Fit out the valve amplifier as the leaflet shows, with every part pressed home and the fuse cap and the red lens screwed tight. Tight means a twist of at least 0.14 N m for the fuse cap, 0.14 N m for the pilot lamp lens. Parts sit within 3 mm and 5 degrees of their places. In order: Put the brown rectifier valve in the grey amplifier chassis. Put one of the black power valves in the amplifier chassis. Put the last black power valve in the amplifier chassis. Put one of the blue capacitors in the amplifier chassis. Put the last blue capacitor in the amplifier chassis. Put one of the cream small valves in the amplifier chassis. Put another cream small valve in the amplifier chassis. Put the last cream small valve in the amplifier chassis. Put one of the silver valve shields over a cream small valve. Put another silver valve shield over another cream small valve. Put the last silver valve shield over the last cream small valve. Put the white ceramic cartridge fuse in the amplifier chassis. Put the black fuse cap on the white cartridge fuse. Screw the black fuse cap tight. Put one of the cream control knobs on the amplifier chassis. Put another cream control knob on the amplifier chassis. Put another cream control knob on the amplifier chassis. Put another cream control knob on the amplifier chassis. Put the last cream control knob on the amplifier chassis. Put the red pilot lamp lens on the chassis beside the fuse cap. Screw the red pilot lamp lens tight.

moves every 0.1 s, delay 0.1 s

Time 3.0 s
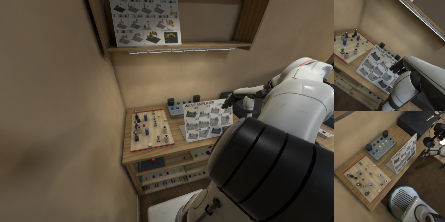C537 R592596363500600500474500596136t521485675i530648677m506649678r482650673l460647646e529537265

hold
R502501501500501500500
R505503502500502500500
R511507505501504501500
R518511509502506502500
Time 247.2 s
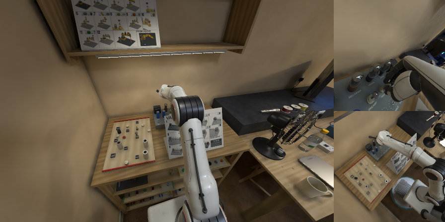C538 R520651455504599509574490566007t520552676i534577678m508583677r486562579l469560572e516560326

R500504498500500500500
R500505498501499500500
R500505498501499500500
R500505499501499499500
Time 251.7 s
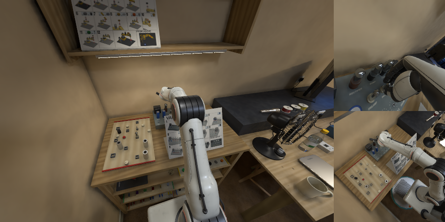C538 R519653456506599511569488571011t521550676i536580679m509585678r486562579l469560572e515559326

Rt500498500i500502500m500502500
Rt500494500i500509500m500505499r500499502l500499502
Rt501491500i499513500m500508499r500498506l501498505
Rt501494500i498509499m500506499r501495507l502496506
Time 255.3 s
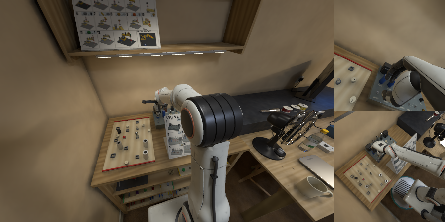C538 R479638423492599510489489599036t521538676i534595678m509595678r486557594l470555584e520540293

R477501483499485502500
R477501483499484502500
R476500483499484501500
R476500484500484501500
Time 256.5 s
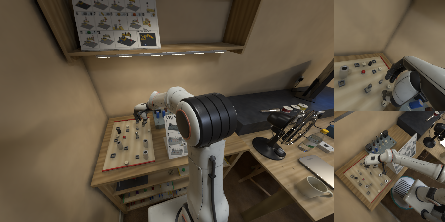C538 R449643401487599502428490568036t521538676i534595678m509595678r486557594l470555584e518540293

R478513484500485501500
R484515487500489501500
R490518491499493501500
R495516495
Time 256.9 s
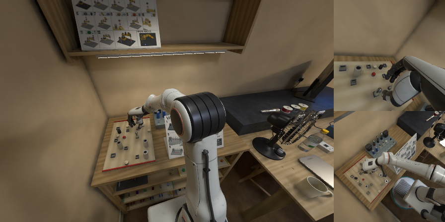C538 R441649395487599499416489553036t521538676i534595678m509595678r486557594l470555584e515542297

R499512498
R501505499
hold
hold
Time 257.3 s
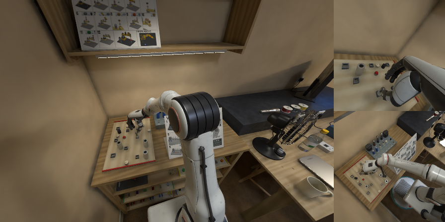C538 R439654394486599498415489552036t521538676i534595678m509595678r486557594l470555584e514544300

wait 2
R501501500
R501503500
R501506500501499500500
R501509499
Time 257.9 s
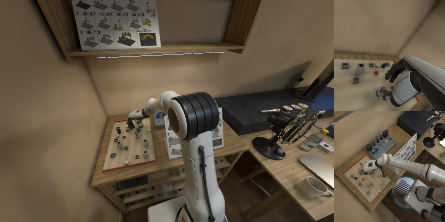C538 R439655394486599498415489552036t521538676i534595678m509595678r486557594l470555584e513544301

R501513499
R501515500
R501514500
R501511499
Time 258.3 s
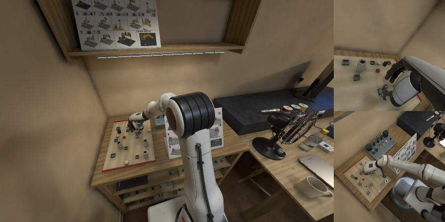C538 R440661394486599498415489551036t521538676i534595678m509595678r486557594l470555584e512545303

R501507499
R501504499
hold
hold
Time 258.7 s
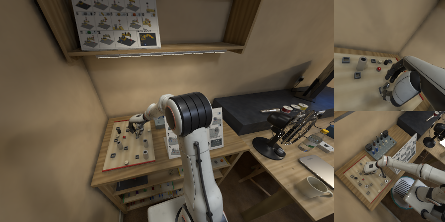C538 R440664394486599499415489551036t521538676i534595678m509595678r486557594l470555584e512546305

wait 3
Rt500505500i500495500m500496500
hold
Rt500505500i500495500m500496500
Rt500504500i500495500m500496500
Rt500503500i500495500m500496500
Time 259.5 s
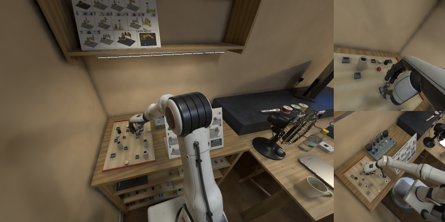C538 R440664394486599499415489551027t521542676i534590678m509592678r486557594l470555584e512546305

Rt500503500i500495500m500496500
Rt500504500i500495500m500495500
Ri500495500m500496500
Rt500504500i500495500m500495500
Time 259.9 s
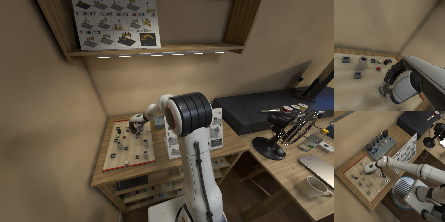C538 R440664394486599499415489551018t522546676i534584678m509586678r486557594l470555584e512546305

Rt500499500i500500499m500495500
Rm500495500
Rt500502500i499498500m501500500
Rt500507499i499496500m500500499r500500499l500500499
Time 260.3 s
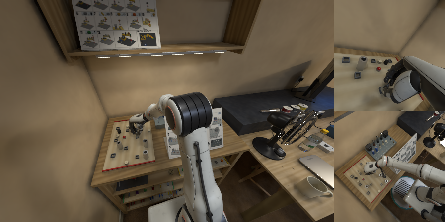C538 R440664394486599499415489551014t521546677i534582678m509581678r486557594l470555584e512546305

Rr500500496l500501497
Rl501500496
Ri500496499m500498500r500500496l501501496
Rt501505499r500501497l500501497
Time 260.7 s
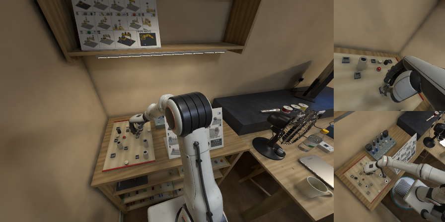C538 R440664394486599499415489551013t521548677i534582679m509582678r486557591l470556582e512546305

Rt502510497i499493498m500496498
R501498499t502518494i498490496m499492496r499501497l500501498
R501496499t503525492i497487495m499490495r499501496l500501497
R501494499t503524492i497486495m499490496l500501497
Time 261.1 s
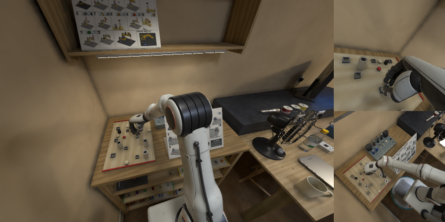C538 R440664394486599499415489551011t521549677i535581679m509580677r486558587l470557578e512546305

R500492499t504525492i496485495r500501496l500501497
R500489500t504525491r500501496l500501497
R502483500i496484494m500491496l500501497
R504475501500501500500t504526491r500502498
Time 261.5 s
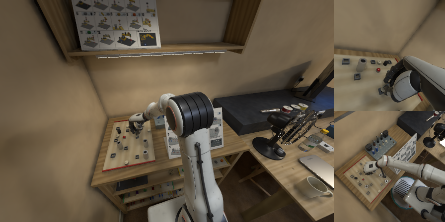C538 R439661394486599499415489551009t521550676i534582679m508579677r486559582l469559574e512545304

R509472505500505500500t504526490i497483493m500490495r500502498
R516474512500510500500t504528489i496482493m500489495
R523478517499513500500t505530488
R527480519499515499500t505531488i495482493m499488494
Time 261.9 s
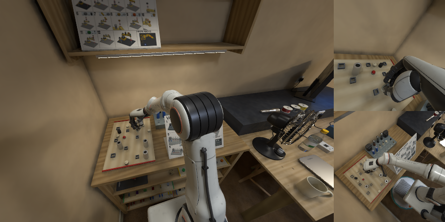C538 R443651397486599500419489558009t521550676i535581678m509579677r486560580l469559572e515543299

R528482519500515499500
R528483519501515499500
R528488517500515499500
R529492516500516499500
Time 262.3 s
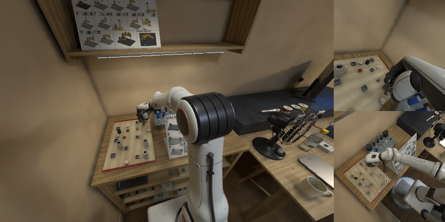C538 R454643406486599502434489574009t521550676i534581679m508579677r486561580l469559572e518541295

R530495515501516499500i496480492
R531496514501516499500
R531496514501516499500
R530497514500516499500
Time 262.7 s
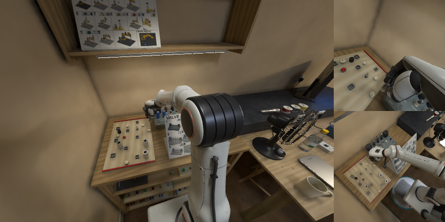C538 R467640413487599505454490588009t521550676i534581679m508579677r486561580l469559572e521540292

R530497514500515498500
R530496514501515498500
R529496514501516498500
R530497514500516499500
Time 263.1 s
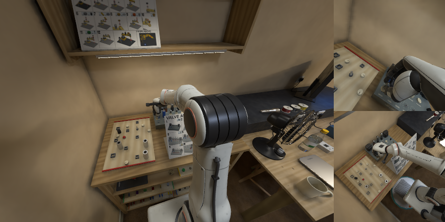C538 R480639420489599508475490596009t521550676i534581679m508579677r486561580l469559572e522539292

R530497514500515499500
R530497514501516498500
R530497514501516498500m500489495
R530497515500516498500
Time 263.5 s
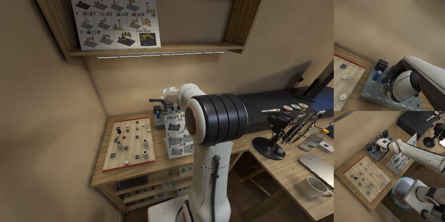C538 R491638425491599509495490599009t521550676i534581679m508579677r486561580l469559572e522540293

R530498515500515498500
R531498516500515498500
R534499516500514499500
R538500516500512499500
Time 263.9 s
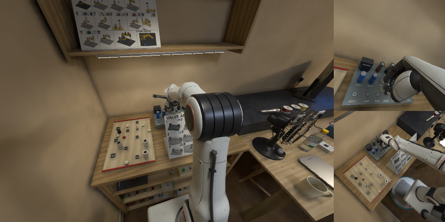C538 R505637433495599511521491597009t521550676i534581679m508579677r486561580l469559572e523541297

R541502517500511498500
R542502518500511498500
R542504518500510499500
R541504517500510499500
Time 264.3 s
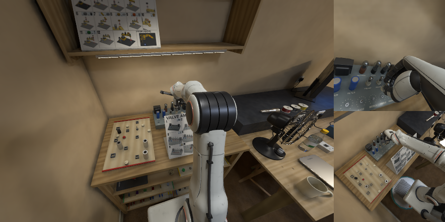C538 R521637442497599511538491592009t521550676i534581679m508579677r486561580l469559572e523544305

R534506520500509499500
R519510526501506499500i496479491m500490495
R507516527
R498520522500501498500
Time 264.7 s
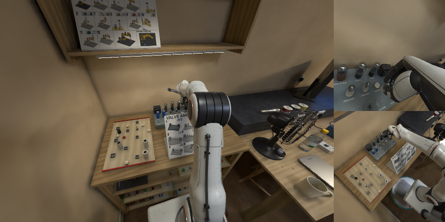C538 R534640450498599511548492587009t521550676i534581679m508579677r486561580l469559572e526550315

R496518514
R497514506
R499509500
R499504499501500500500
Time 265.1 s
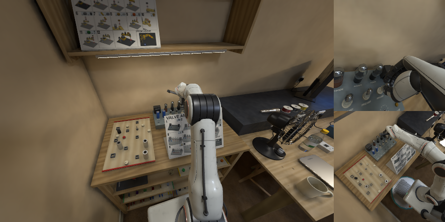C538 R534647459500600510550491586008t521550676i536580678m509579677r486561580l469559572e525555322

R499501499
Rt507531488
hold
hold
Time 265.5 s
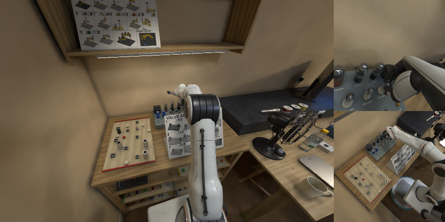C538 R534649459500599511550491586008t521550676i536580678m509579677r486561580l469559572e525555323

R500499499500499500500
R500500499500498501500
R500500499500497501500
R500501499499497501500
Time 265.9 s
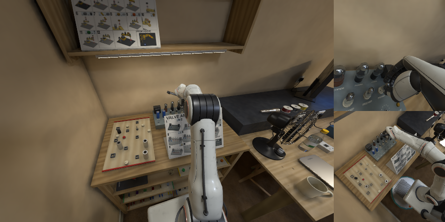C538 R534649459500599511549491587008t521550676i536580678m509579677r486561580l469559572e525555323

R499500500499497501500
R500501500i494479491m499490496
R500501499
R500501498
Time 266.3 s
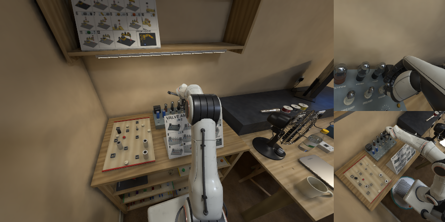C538 R534650459498600509545492589008t521550676i536580678m509579677r486561580l469559572e526556323

hold
R500501499
R500502499
R500499499
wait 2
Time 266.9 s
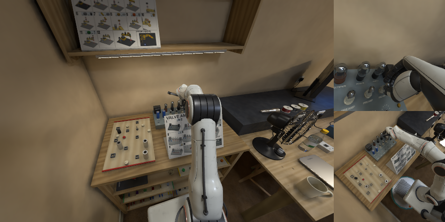C538 R534651459498600510545492589008t521550676i535580678m509579677r486561580l469559572e526556323

Rt508531488
hold
hold
hold
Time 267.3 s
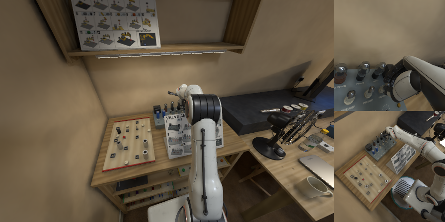C538 R534651459498600510545492589008t521550676i535580678m509579677r486561580l469559572e526556323

R500500499i494478490
R500502499
R500503499
hold
R500504498
hold
R500502499
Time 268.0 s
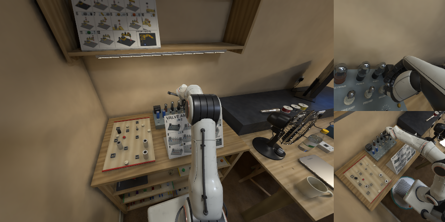C538 R534651459498599510545492589008t521550676i535580678m509579677r486561580l469559572e526556323

R501502500
R501502499
R501501497
hold
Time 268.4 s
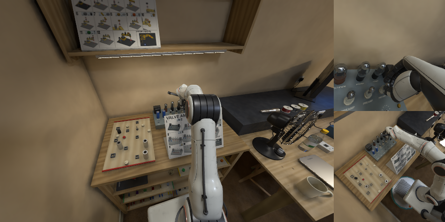C538 R534651459498600510545492589008t521550676i535580678m509579677r486561580l469559572e526556323

R500500497
R499499498
R499500499
R499501500
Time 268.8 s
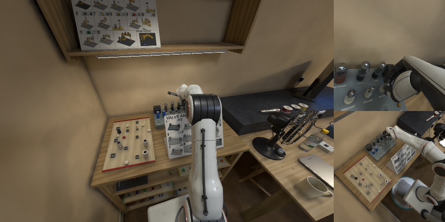C538 R535651458498600510545492589008t521550676i535580678m509579677r486561580l469559572e527555322

R500502500
hold
R500503499
hold
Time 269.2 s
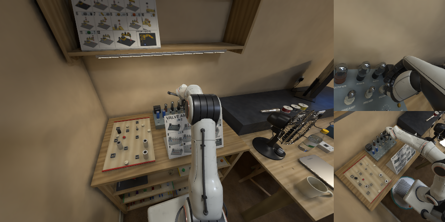C538 R533651459498600510545492589008t521550676i535580678m509579677r486561580l469559572e526556323

R499501500t508531488i494477490m500492496
R500501500
hold
R501500500
R502500500
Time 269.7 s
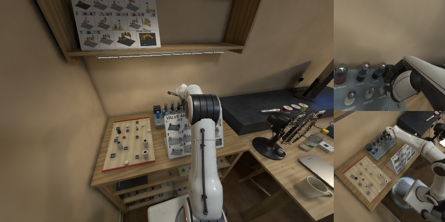C538 R533651459498600510545492589009t521550676i534580678m509579677r486561580l469559572e526556323

R502499499
R502499498
R502500498
R501501499
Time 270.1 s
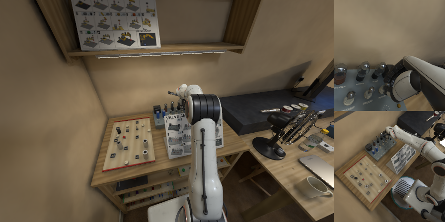C538 R535651458498600509545493589009t522550676i534581678m509579677r486561580l469559572e527556322

hold
R500502499
R500503499
R499503499
hold
R501502497
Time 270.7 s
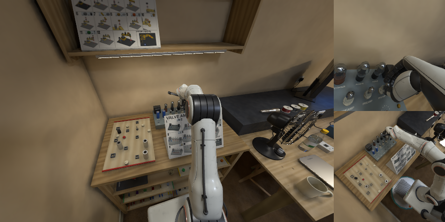C538 R534651459498599510545492589009t522550676i534581678m509579677r486561580l469559572e526556324

hold
R500501497
R499500497m499493497
R500500497
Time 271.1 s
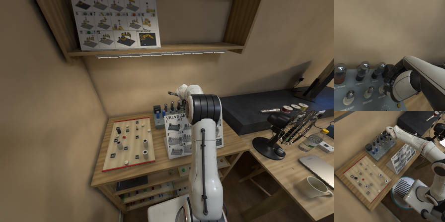C538 R534651459498599510545492589009t522550676i534581678m509579677r486561580l469559572e526556323

hold
R499499498
hold
R500501499t507529489m500494498r499501499
